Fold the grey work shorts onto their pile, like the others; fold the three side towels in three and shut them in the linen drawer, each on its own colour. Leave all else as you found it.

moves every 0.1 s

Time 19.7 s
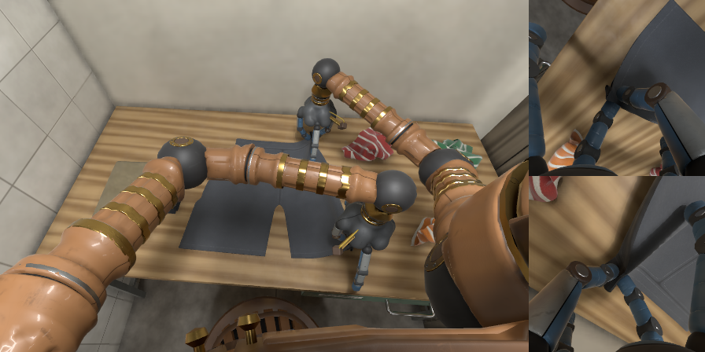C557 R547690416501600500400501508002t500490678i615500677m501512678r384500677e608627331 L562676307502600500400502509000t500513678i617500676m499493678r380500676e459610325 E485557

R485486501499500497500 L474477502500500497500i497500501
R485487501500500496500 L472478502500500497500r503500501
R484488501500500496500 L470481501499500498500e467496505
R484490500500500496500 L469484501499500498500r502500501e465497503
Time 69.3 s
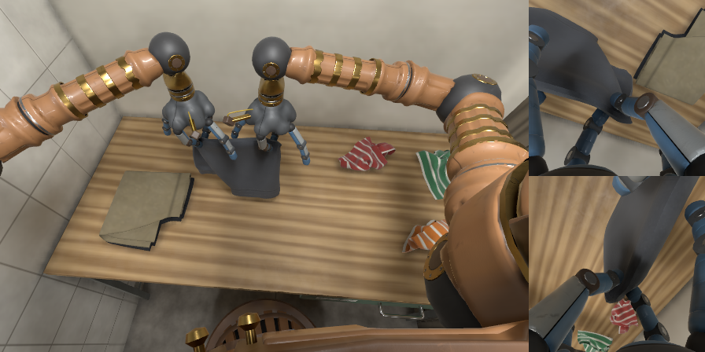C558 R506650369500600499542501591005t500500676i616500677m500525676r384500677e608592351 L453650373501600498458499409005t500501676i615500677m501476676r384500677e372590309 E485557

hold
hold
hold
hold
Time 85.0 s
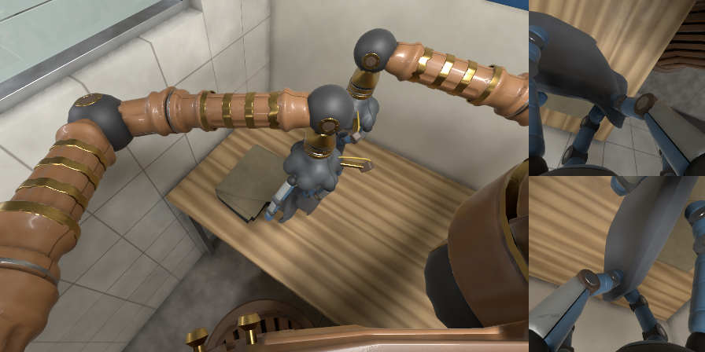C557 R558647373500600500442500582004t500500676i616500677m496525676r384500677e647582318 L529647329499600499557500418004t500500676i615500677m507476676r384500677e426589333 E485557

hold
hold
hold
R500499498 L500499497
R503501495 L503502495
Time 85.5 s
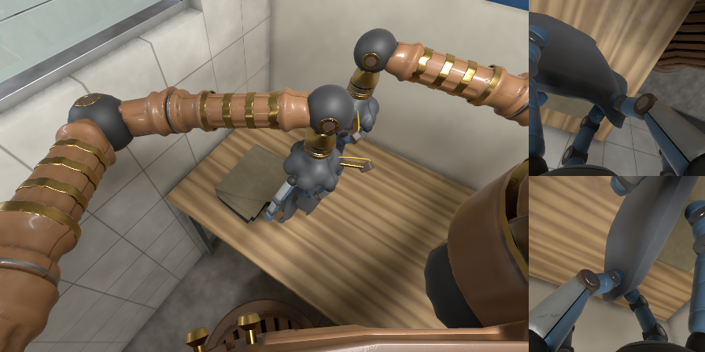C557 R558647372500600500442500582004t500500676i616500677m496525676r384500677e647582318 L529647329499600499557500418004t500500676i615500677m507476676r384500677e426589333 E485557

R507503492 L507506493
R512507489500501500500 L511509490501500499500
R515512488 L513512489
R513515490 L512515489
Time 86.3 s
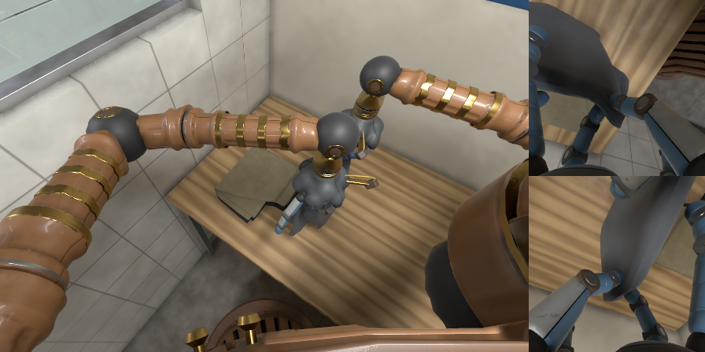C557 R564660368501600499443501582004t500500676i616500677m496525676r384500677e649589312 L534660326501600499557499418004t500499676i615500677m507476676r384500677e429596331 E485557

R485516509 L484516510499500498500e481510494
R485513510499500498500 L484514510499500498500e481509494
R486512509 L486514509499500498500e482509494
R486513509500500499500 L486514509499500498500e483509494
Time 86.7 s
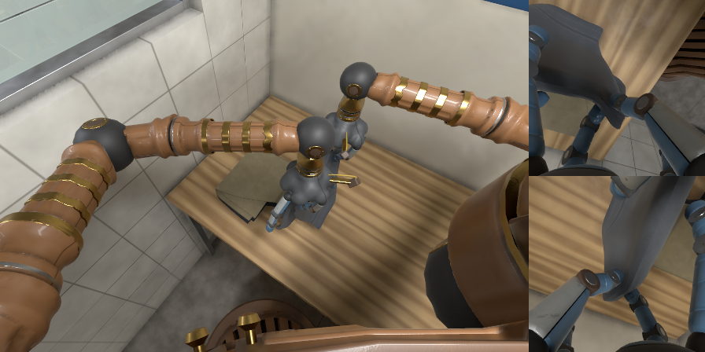C557 R558667373504600497443505582004t500500676i616500677m496525676r384500677e644592320 L528667330504600497557495418004t500499676i615500677m507476676r384500677e422601328 E485557

R486514509500500498500 L487515509499500498500e484508494
R486515508500500498500 L486515509
R486516507499500498500 L486515508499500498500
R486517507e483506516 L486516507
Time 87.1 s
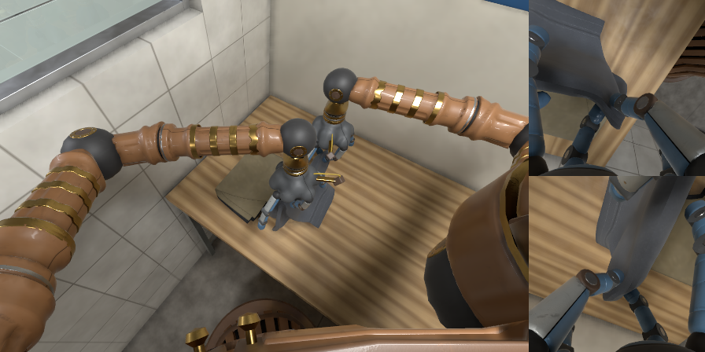C557 R552675377507600495444508582004t500500676i616500677m496524676r384500677e636596327 L523675335506600495557492418004t500499676i615500677m507476676r384500677e414605325 E485557

R486517507500500499500 L486518508499500498500
R488516508500500498500 L487518508
R488516508 L487517507500500499500
R487517507499500499500 L488517507499500498500e489507493
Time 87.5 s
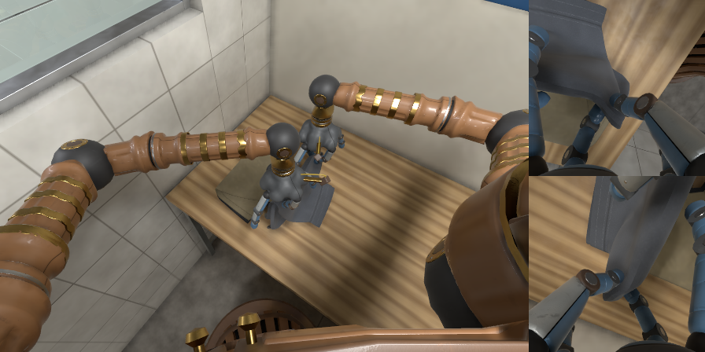C558 R547683381509599494444510582004t500500676i616500677m496524676r384500677e630599333 L517683339509599494557490418004t500499676i615500677m507476675r384500677e409609322 E485557

R487517507499500498500 L488517507499500498500e489506493
R487516507 L487516507500500498500e490507493
R487515507500499499500 L486516507499500498500e490508493
R487514508499500498500 L486516508e490508492
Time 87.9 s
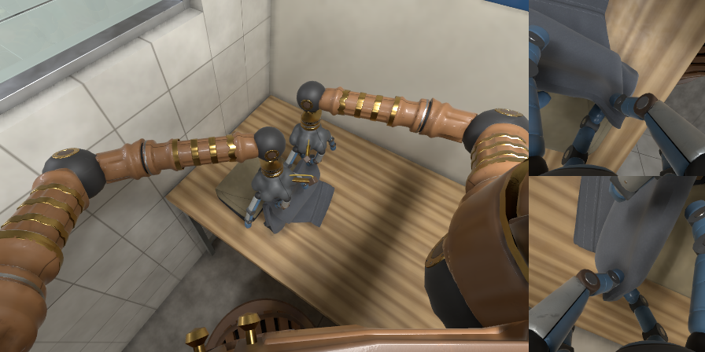C558 R542691385511599492444513582004t500500676i616500677m496524675r384500677e622603338 L512691343512599492556486418004t500499676i615500677m507476675r384500677e404612318 E485557

R486513508 L485516508499500499500e490507492
R484513508500500499500 L484515509499500498500e489506492
R482513509500499498500 L484514509e489506492
R482511510500500498500 L483511509500500499500e490504493
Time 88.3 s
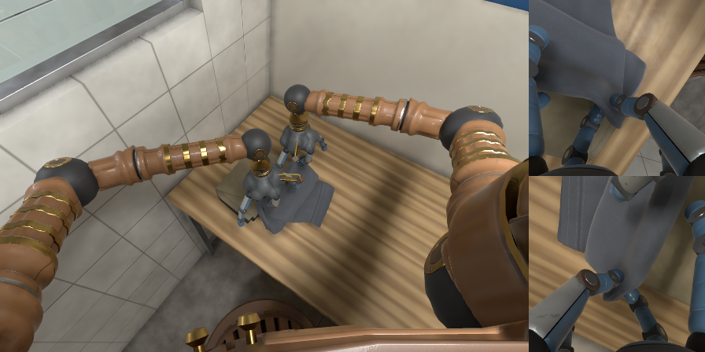C558 R535698389514598490444516581004t500500676i616500677m496524675r384500677e612605343 L505698347514599490556484419004t500499676i615500677m507476675r384500677e400615315 E485557

R483510511500500499500 L483510509500500499500e491503494
R483508511 L481509510499499499500e490502494
R482507510500500500500 L480508510e490502494
R481507510500500499500 L479507511500500499500e490501494
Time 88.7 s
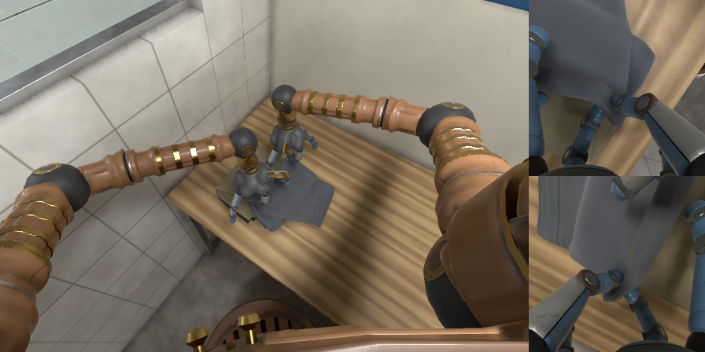C558 R527702394515598489444518581004t500500676i616500677m496524675r384500677e602607348 L498703352515598489556482419004t500500676i615500677m507476675r384500677e395616312 E485557

R481507511 L479507512e492500495
R481506513 L480506512500500499500e494500497
R482504513500500500500 L482504512e495500498
R486502510 L486502509500500500500e497500499
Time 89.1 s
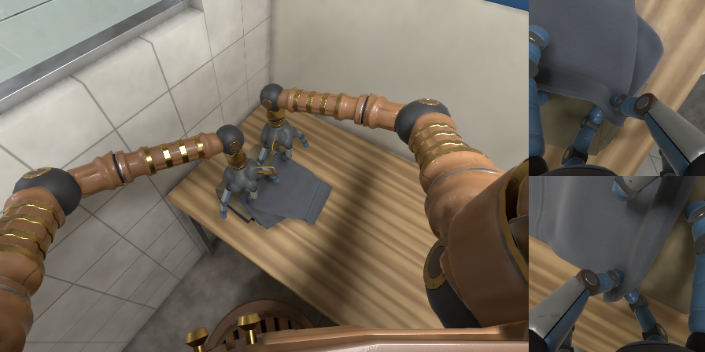C558 R519705400516598488445519581004t500500676i616500677m496524676r384500677e591608352 L489706358517598489556481419004t500500676i615500677m507476675r384500677e392616310 E485557

R490501506501500499500 L490501506e499499499
R495500502 L495501502500500500500
hold
hold
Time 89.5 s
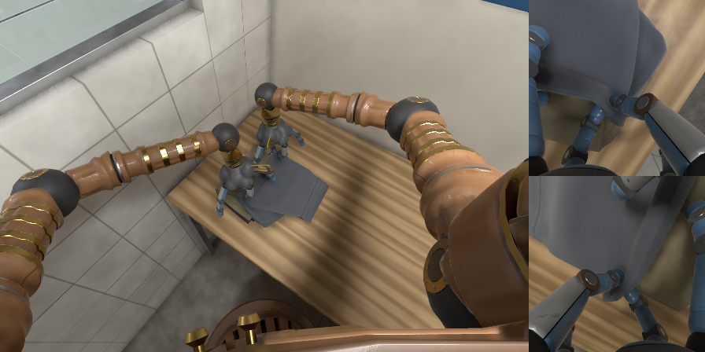C558 R517706402517598488445520581004t500500676i616500677m496524676r384500677e588608353 L487707360517598488555480419004t500500676i615500677m507476675r384500677e391617309 E485557

L499498499
hold
L499499499
R499498499 L499500499
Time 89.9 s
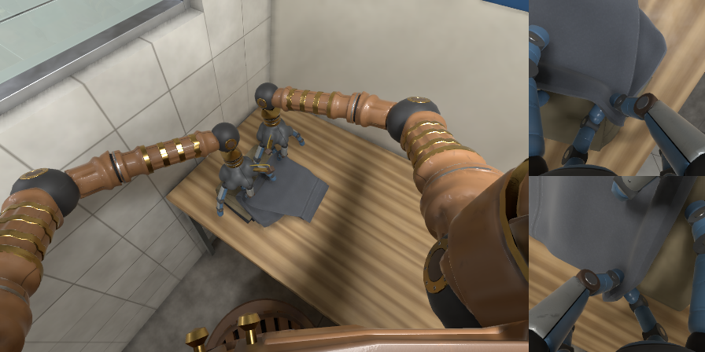C558 R517706402517598488445519581004t500500676i616500677m496524676r384500677e588608353 L487707360517598488555481419004t500500676i615500677m507476675r384500677e391617309 E485557

hold
hold
hold
R497501501 L497501501
R494504502 L495503503
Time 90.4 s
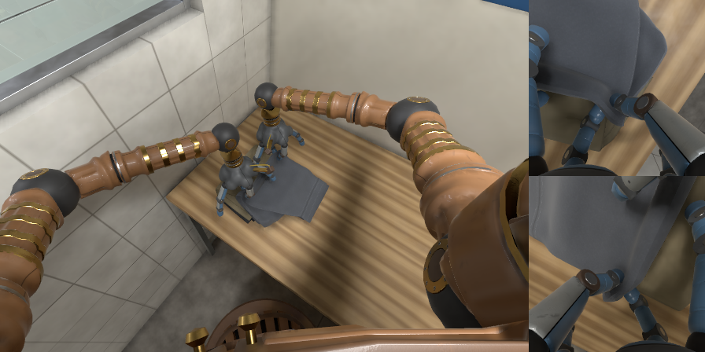C558 R516706403517598488445519581004t500500676i616500677m496524676r384500677e587608353 L486707360517598488555481419004t500500676i615500677m507476675r384500677e391617309 E485557

R492507504 L492504504
R490507507 L489505505
R488506507500500500500 L488504506500501500500
R488504507500501500500 L488503507
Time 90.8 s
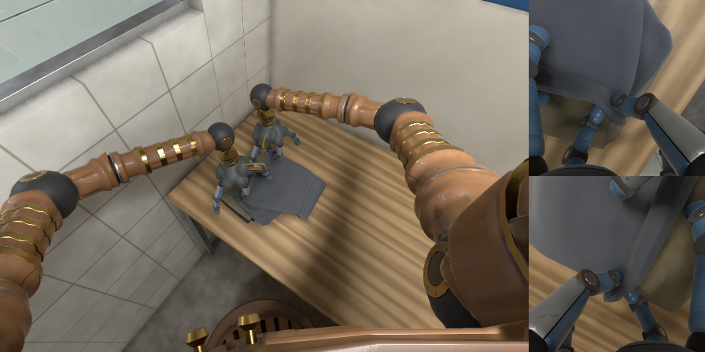C558 R512710406517598488445520581004t500500676i616500677m496524676r384500677e581610354 L483710363517598488555480419004t500500676i615500677m507476676r384500677e390617308 E485557

R487501508500501500500 L487502507
R486499508 L487500506500501500500e497497501
R486498508500500500500 L487499507499501499500e498496502
R488498508t500516489 L486499507
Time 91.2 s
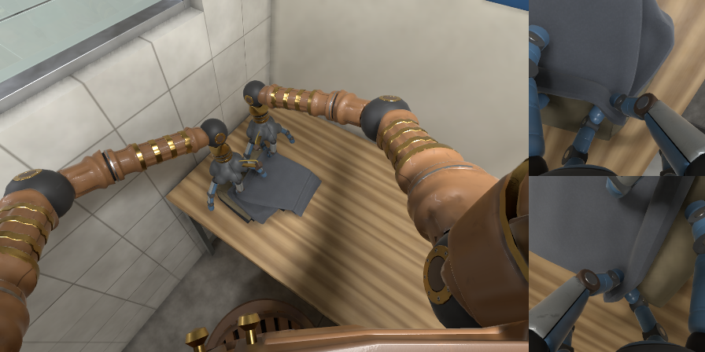C558 R507710410518597486446521581004t500500676i616500677m497524676r384500677e572610356 L477710367518598487554479418004t500500676i615500677m507476676r384500677e389616308 E485557

R488500508500501499500 L486499507
R487501507 L487500508500501500500
R486500507 L487500508
R487500507 L486500508500500499500
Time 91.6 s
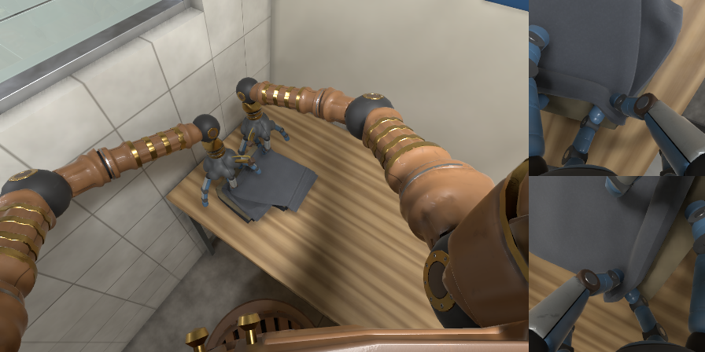C558 R501711413518597485447522582004t500500676i616500677m497524676r384500677e563609357 L471710371518597486553479418004t500500676i615500677m507476676r384500677e388615308 E485557

R489500507500501499500 L486499508500500499500
R490499507 L488499508
R491498505 L490499506500501500500
R494498503e481496501 L493499504
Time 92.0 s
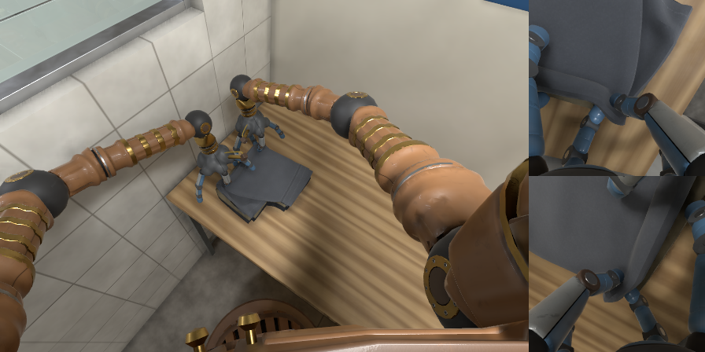C558 R497711417519597485448523582004t500500676i616500677m497524676r384500677e555608358 L466710374519597486552477418004t500500676i615500677m507476676r384500677e387615307 E485557

Re486496501 L497499502500500500500
hold
hold
R500499499
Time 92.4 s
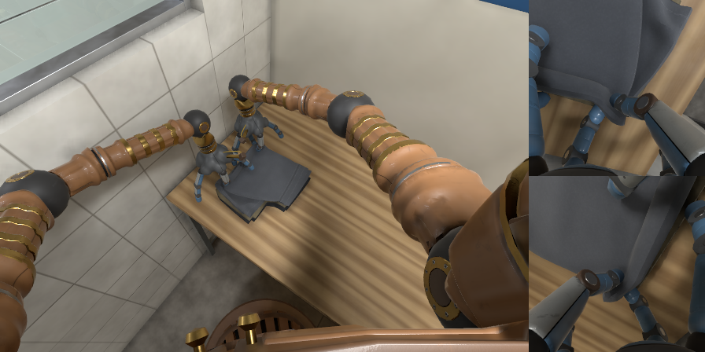C558 R496711417519597485448523582004t500500676i616500677m497524676r384500677e553608358 L465711375519597485552477418004t500500676i615500677m507476675r384500677e387615308 E485557

R500498499 L500498498
R502492497501500501500 L501493497501500501500
R504484496502500502500 L504487495502500503500e498492505
R507476495503500504500 L507478492502500504500e497487507
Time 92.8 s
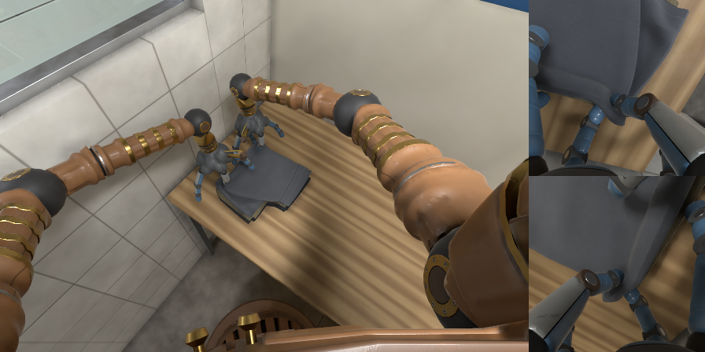C558 R497708416518597487447521582004t500500676i616500677m497524676r384500677e559607358 L466708374517598487553480417004t500500676i615500677m507476675r384500677e386613308 E485557

R509470494504500505500 L510470490503499505500e497484507
R510468493504499505500 L510467490503499506500e498482508
R510468492503499505500e529489500 L510468491503500505500e500483509
R510468493502500505500e527488500 L509469491503500504500e501484508
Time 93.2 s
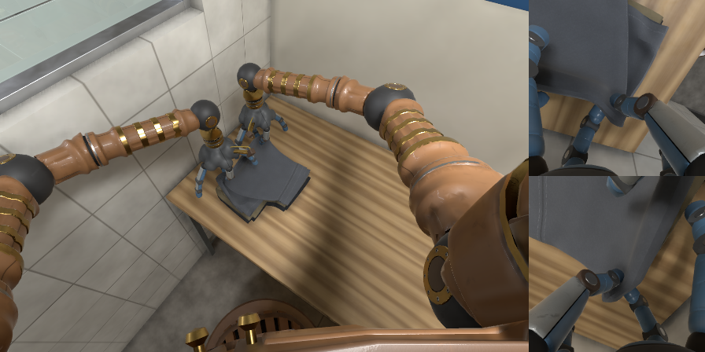C558 R500695414511599493445512583004t500500676i616500677m497524676r384500677e576603358 L470694371510599492555488417004t500500676i615500677m507476676r384500677e383605311 E485557

R510467494502500504500 L509470492502500504500e502484509
R510468493502500503500 L510471492501500504500e505485510
R511468493502500503500 L512471492501500503500e506485510
R511468492501500503500 L511469492502500503500e505484509
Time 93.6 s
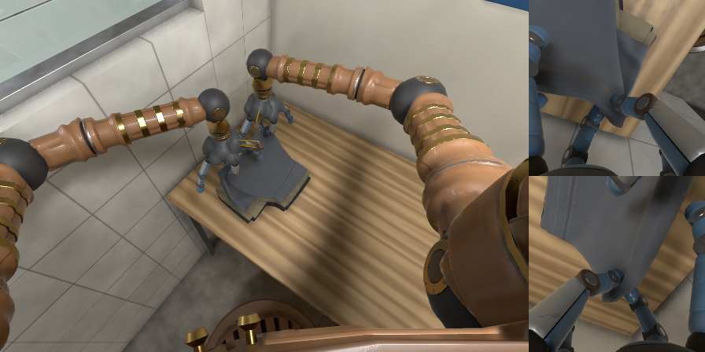C558 R504681411505600497444505583004t500500676i616500677m497524676r384500677e589597357 L475681368504600496556494417004t500499676i615500677m507476676r384500677e384598314 E485557

R511468491501500502500 L510468490502500503500e505484508
R508466493502500502500 L509467492502500502500e505483508
R506465495502500503500 L507468495501500502500e505483509
R504465498 L502467497501500502500e503482508
